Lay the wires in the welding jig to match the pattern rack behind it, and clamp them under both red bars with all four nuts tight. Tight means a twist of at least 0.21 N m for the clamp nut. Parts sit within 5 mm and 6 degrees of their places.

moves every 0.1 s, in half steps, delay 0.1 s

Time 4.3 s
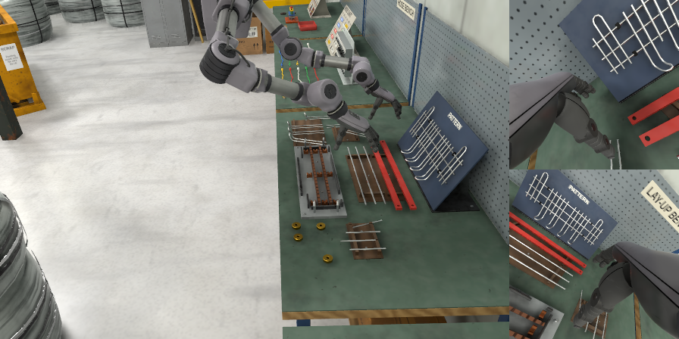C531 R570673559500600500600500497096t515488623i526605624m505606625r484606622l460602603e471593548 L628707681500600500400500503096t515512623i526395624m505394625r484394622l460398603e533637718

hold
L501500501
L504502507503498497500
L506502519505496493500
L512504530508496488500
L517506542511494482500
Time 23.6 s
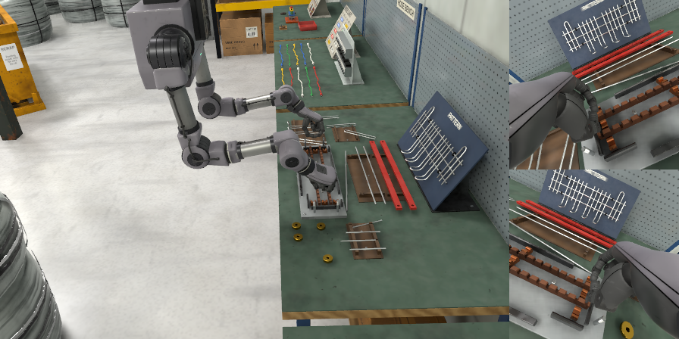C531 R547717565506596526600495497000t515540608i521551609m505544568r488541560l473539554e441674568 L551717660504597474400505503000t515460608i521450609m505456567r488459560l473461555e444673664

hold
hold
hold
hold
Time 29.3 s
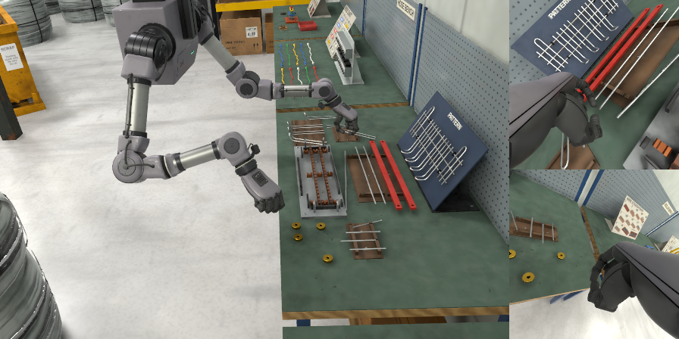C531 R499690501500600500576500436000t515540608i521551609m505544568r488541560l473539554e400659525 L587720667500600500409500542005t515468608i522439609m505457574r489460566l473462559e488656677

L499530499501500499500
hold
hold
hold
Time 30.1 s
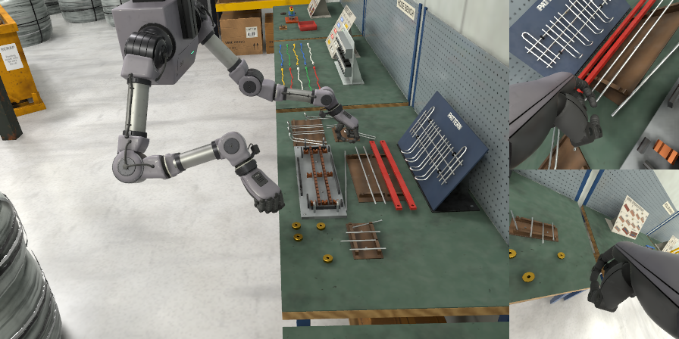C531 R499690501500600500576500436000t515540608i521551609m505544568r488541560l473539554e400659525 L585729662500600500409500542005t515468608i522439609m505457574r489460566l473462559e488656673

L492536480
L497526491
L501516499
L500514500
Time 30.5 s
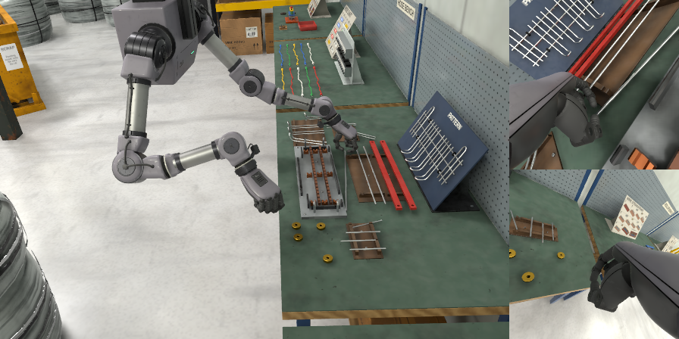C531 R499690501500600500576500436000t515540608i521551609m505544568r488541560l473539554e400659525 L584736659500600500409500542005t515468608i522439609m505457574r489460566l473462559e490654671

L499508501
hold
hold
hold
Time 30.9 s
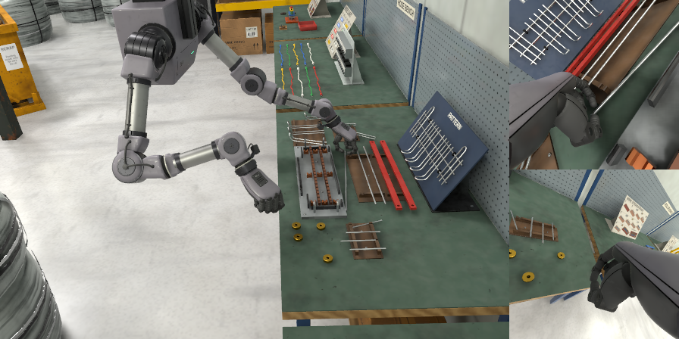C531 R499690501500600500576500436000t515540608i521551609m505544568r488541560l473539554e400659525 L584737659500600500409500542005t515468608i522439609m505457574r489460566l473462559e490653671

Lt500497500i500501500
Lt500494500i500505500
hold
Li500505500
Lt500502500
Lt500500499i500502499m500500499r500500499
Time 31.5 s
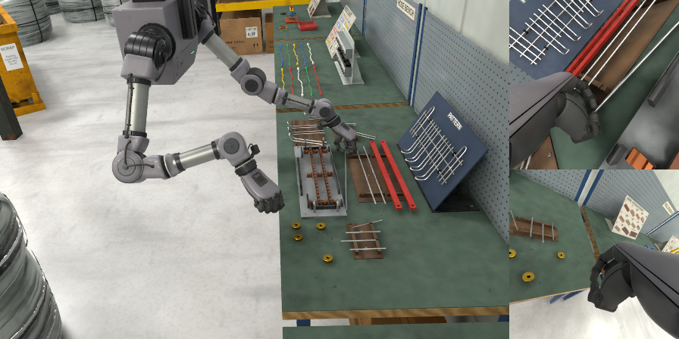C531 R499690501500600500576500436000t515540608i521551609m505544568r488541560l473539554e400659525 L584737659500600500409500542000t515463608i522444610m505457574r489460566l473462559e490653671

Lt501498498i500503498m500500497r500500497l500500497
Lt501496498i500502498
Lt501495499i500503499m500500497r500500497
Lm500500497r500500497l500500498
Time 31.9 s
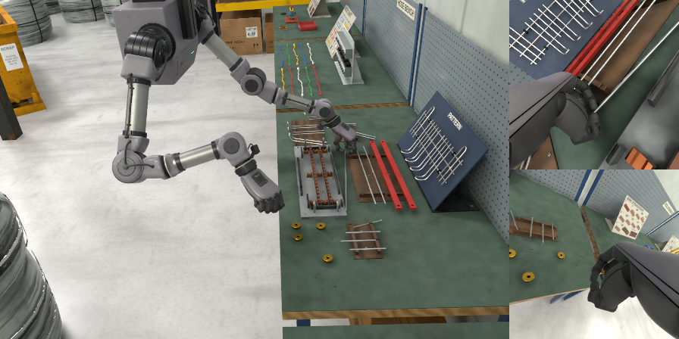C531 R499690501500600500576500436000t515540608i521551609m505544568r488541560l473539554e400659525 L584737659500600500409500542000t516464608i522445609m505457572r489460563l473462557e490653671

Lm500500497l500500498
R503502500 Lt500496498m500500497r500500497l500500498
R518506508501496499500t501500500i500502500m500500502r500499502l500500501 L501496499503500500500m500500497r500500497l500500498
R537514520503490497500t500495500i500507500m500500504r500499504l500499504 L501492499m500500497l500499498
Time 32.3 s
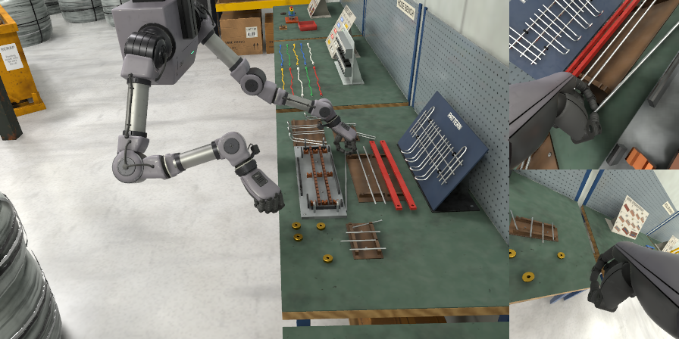C531 R499690501500600500577500436000t515540608i521551609m505544568r488541560l473539554e401660526 L584737659500600501409500542000t516463608i522445609m505456568r489460560l473462555e490653670

R560522532506484495500t500492501i501510501m500500506r500499505l500499505 L501488499503500500500
R579528541507480493500t500492500i501509501 L500488503504500499500m500499498r500499499l500499499
R591534552506476492500r500500502 L500488500504500499500
R595536559506476492500 L500486500504500499500
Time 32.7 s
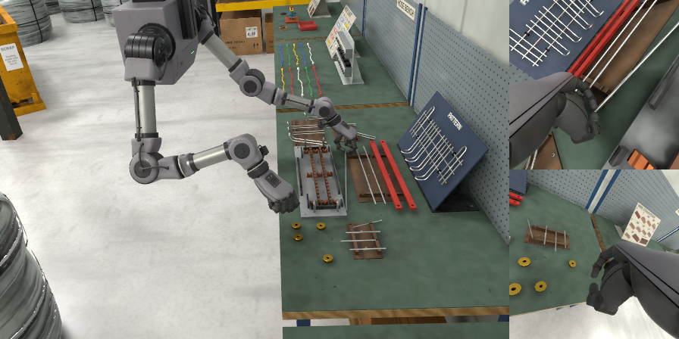C531 R513695508503600505584500446005t515532608i522561610m505543574r489540565l473538559e416668540 L584735659501600503409499542000t516463608i522445609m505456565r488459558l473461553e488655670

R595536570509476492500 L500480497506500500500
R595536576510474493500 L499474496507500499500
R588536580510474493500 L499466496510500499500
R582534582509476492500 L497462494510500499500
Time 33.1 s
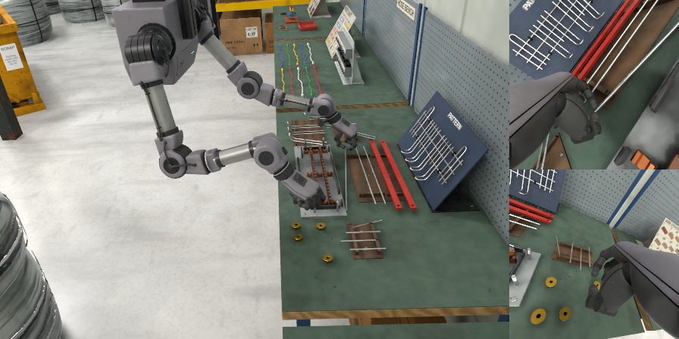C531 R534703524507599512593498463007t515531608i522562610m505544574r489540566l473538560e434670554 L584730658501600508409498541000t516463608i522445609m505455565r488459558l473461553e485657668

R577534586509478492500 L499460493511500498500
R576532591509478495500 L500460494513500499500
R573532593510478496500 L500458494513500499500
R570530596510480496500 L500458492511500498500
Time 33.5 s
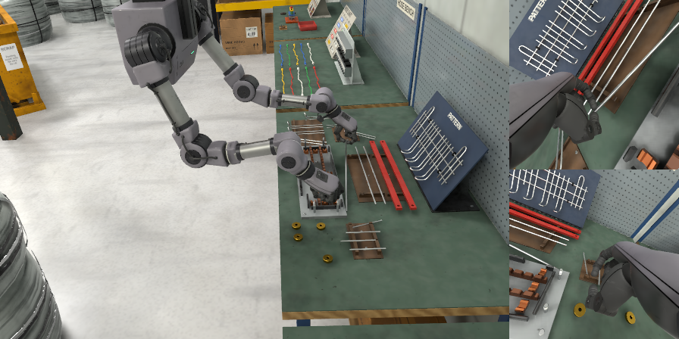C531 R550710543508598520598497479007t515531608i522562610m505544574r489540566l473538560e448667566 L584721657502599516409495541000t516463608i522445609m505455565r488459558l473461553e482659665

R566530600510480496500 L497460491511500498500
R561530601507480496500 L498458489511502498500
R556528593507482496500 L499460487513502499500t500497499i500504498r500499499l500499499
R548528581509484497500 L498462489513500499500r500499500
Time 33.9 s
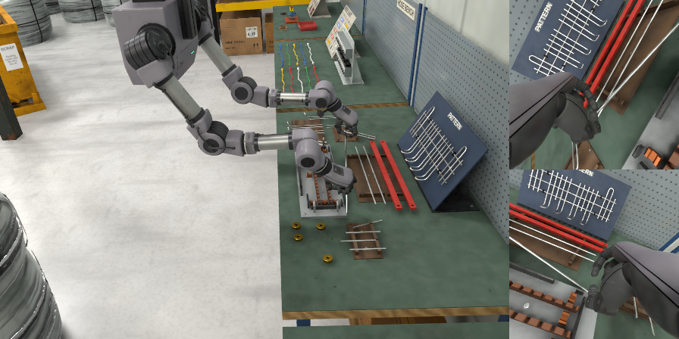C531 R564716565506596528600495494007t515531608i522562610m505544574r489540566l473538560e461661574 L583712656505597525409494541000t516460607i521447608m505455565r488459558l473461553e480659661

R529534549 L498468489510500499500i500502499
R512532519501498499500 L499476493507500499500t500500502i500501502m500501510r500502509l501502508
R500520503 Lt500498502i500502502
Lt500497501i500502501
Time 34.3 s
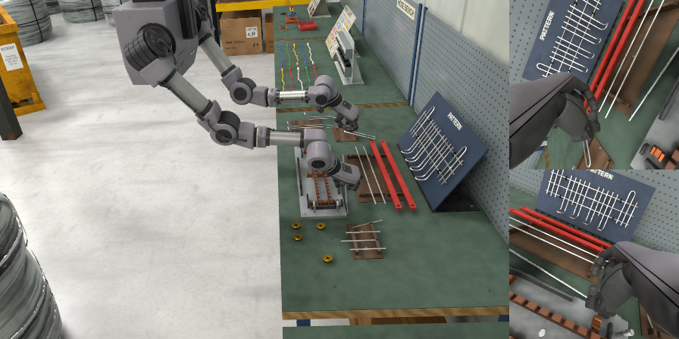C531 R569723574505595531600495499007t516531608i522562610m505544574r489540566l473538560e467657575 L583706654505595531409492540000t515460608i521448609m505457570r489460562l473462556e480658658

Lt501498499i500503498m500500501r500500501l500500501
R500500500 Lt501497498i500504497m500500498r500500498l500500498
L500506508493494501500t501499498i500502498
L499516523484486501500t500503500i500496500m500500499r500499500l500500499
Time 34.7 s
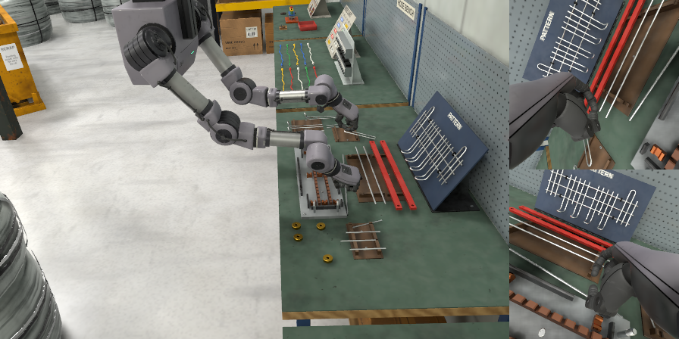C531 R569723574506595531600494499007t516531608i522562610m505544574r489540566l473538560e467657575 L583706654505595531409492540000t515459608i521449609m505457573r489460565l473462558e480658659

L498528542473476500500t500508500i501491500m500500502r500500502l500500501
L498538557463468501500t500508501i501491500l500500502
L499550555463468501500t500506500
L500562544470474500500
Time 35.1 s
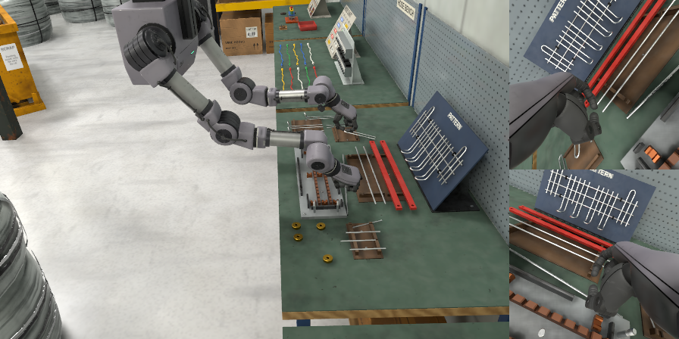C531 R569723574506595531600494499007t516531608i522562610m505544574r489540566l473538560e467657575 L583713663500599510403498523002t515466608i522441609m505457574r489460566l473462559e479661669

L499560523483486499500
L498554507
L500532500499498499500
L500514500
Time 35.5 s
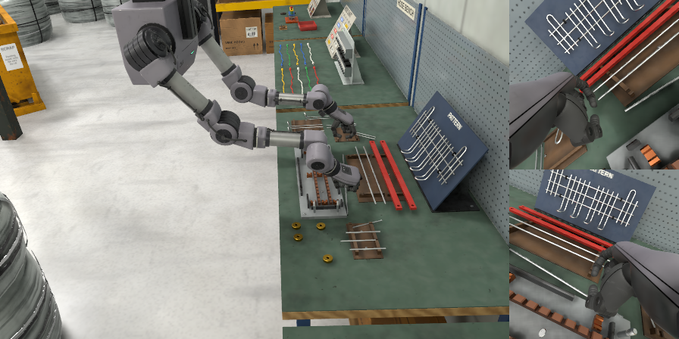C531 R569723574506595531600494499007t516531608i522562610m505544574r489540566l473538560e467657575 L582725667500600499401500514005t515468608i522439609m505457574r489460566l473462560e480661673

L500502500
hold
hold
R500486500 L500498500
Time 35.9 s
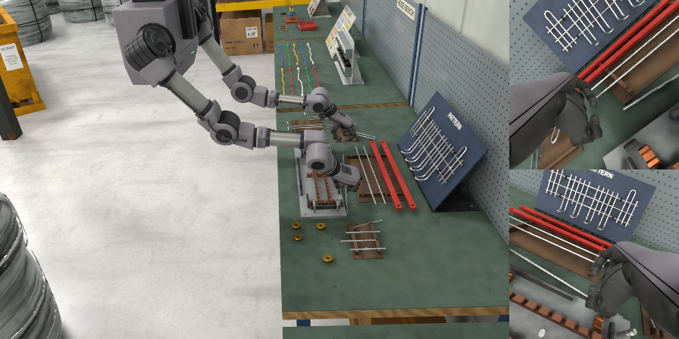C531 R569723574506595531600494499007t516531608i522562610m505544574r489540566l473538560e467657575 L582726667500600499401500514005t515468608i522439609m505457574r489460566l473462560e479661673

R499466499 L500496500
R482458484499498501500 L500494500
R460458460496498501500 L500494500
R439464437491498503500 L499494499
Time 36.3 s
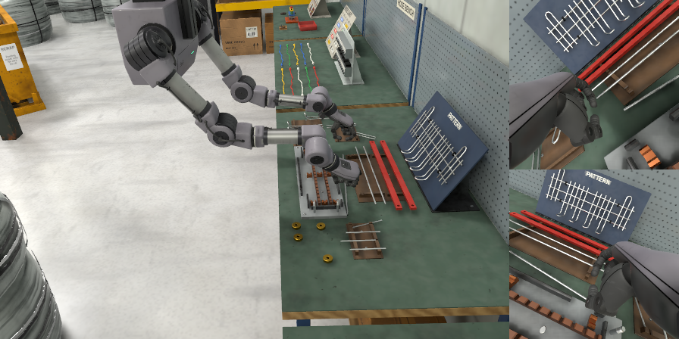C531 R565715570505595530600495500007t516531608i522562610m505544574r489540566l473538560e461661575 L583725667500600499401500514005t515468608i522439609m505457574r489460566l473462560e479661673

R426470424491498503500 L499496499
R418470418491500503500 L500494500
R414470413489504502500 L500494500
R415470415489510502500 L500494500
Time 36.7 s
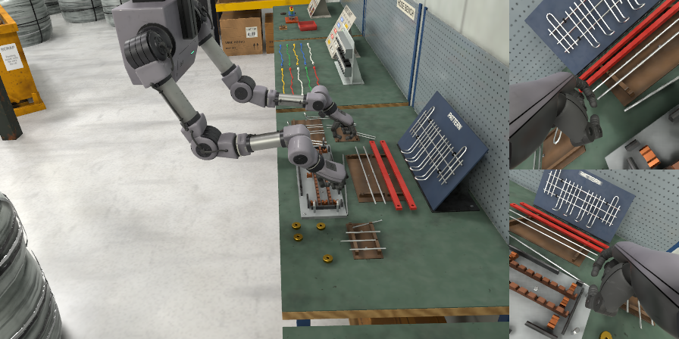C531 R549708553505597522600495499007t516531608i522562610m505544574r489540566l473538560e446668567 L582724667500600499401500514005t515468608i522439609m505457574r489460566l473462560e479662673

R417472416490514504500 L500492500
R417470413490518504500 L501490499
R416470412490524504500 L500490500t500498500
R417470416491528505500 L500488500i500501500
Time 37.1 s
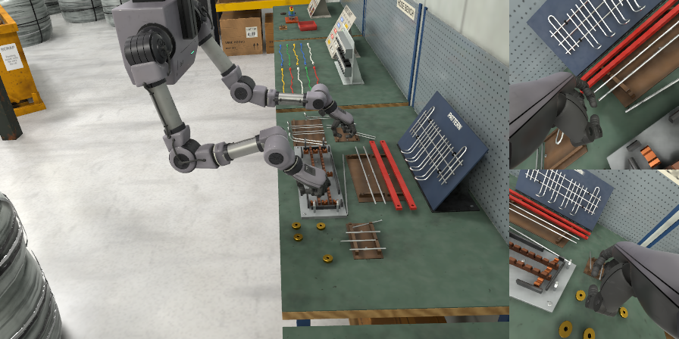C531 R531701534505599514599497486007t516531608i522562610m505544574r489540566l473538560e429671555 L582722667500600499401500514004t515468608i522439609m505457574r489460566l473462560e479662673

R417472416490530507500 L500486500t501495499i500503499m500500498r500500498l500500498
R415470415490536507500 L500484500t500499500i500502500m500499500r500500501l500500499
R415470415490540507500 L499486499t500499499i500501499m500500499r500500499
R421472421491542505500 L499486501t500502501i500499501m500500501r500500501l500500501
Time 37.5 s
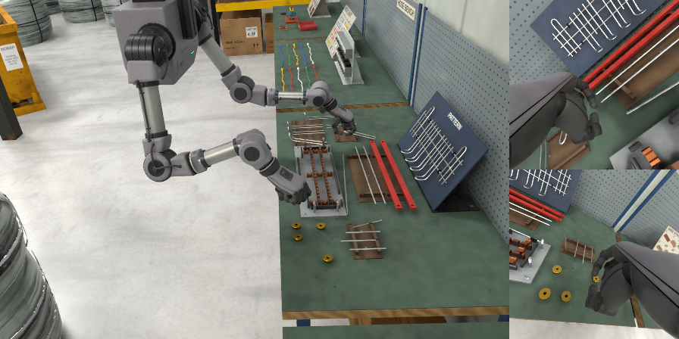C531 R513695516504600506592499461007t516531608i522562610m505544574r489540566l473538560e412668540 L582719667500600499401500514001t516465608i522442609m505456574r489460566l473462558e478662673

R429474427493542507500 L500486500t500501501i500500501
R440478438494538505500 L500488500i500500501
R454482450494530505500 L501490499
R471490469496518504500
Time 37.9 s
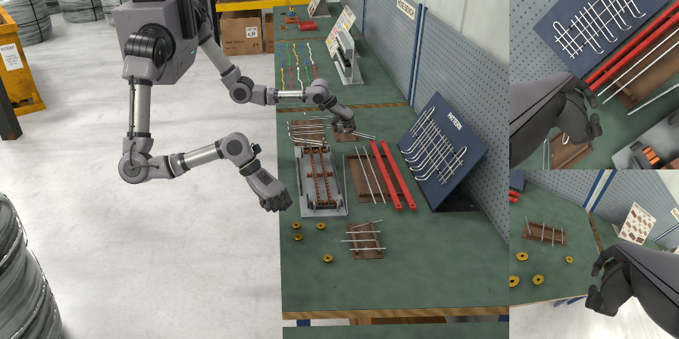C531 R500690502501600500578500437007t516531608i522562610m505544574r489540566l473538560e401661527 L582716667500600499401500514002t516466609i522441610m505456574r489460566l473462559e478662673

L501496501
hold
hold
hold
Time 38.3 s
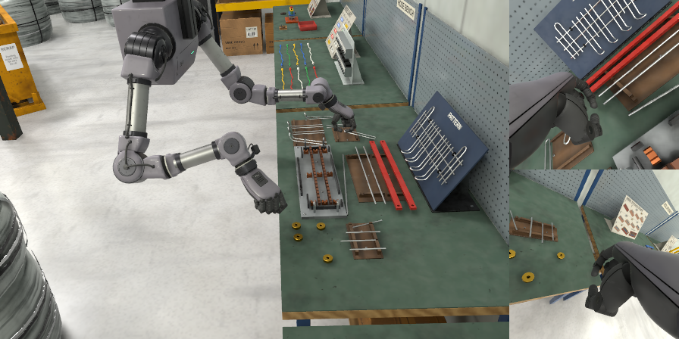C531 R499690501500600500576500435007t516531608i522562610m505544574r489540566l473538560e400660526 L582716667500600499401500514002t516466609i522441610m505456574r489460566l473462559e478662673

B501494504
B502480511
B504465520
B506457524
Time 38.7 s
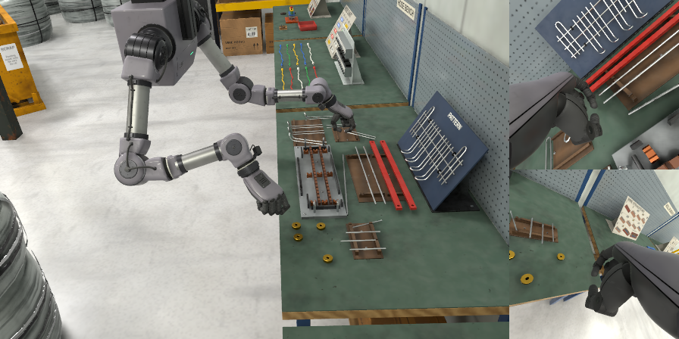C531 R502690496500600500578500438007t516531608i522562610m505544574r489540566l473538560e403660518 L581716665500600499401500511002t516466609i522441610m505456574r489460566l473462559e476662667

B506460523
B504472516
B501489507
hold
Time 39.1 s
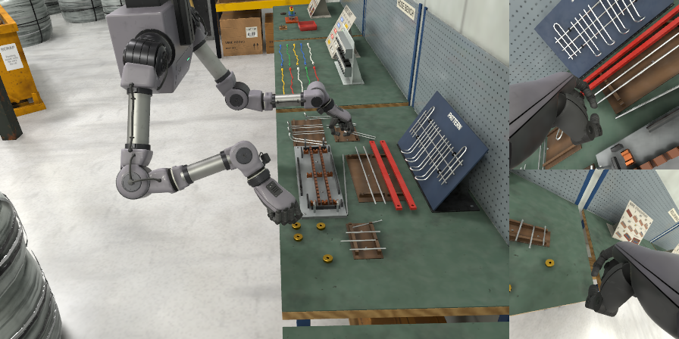C531 R508689487500600499581500442007t516531608i522562610m505544574r489540566l473538560e408660505 L578716659500600499400500506002t516466609i522441610m505456574r489460566l473462559e474662657

hold
hold
hold
hold
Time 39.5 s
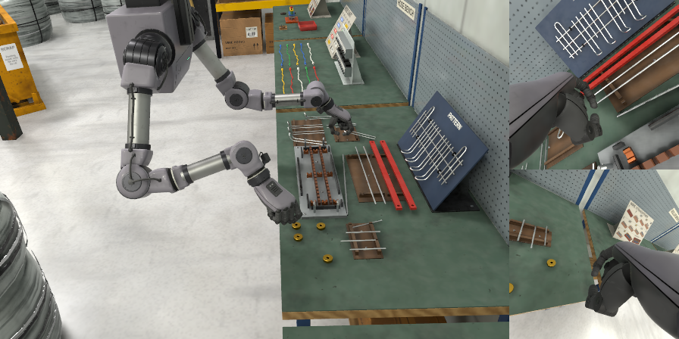C531 R508690488500600500581500441007t516531608i522562610m505544574r489540566l473538560e408660505 L578716660500600499400500506002t516466609i522441610m505456574r489460566l473462559e474662658

hold
hold
L501500480500506500500
L500500459500514500500
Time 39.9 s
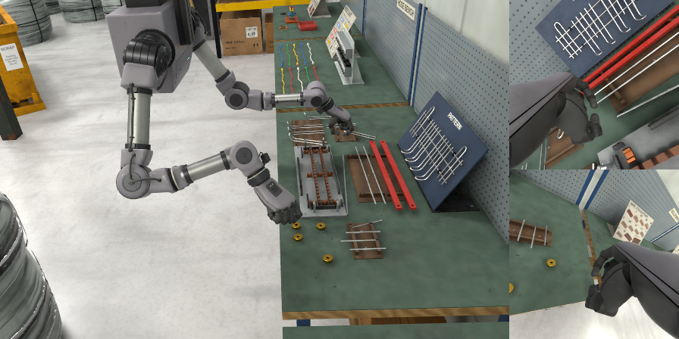C531 R508690488500600500581500441007t516531608i522562610m505544574r489540566l473538560e408660505 L578716659500600499400500508002t516466609i522441610m505456574r489460566l473462559e474662657

L502500435500522500500
L503504427500526500500
L503518432500522500500
L502536452500516500500
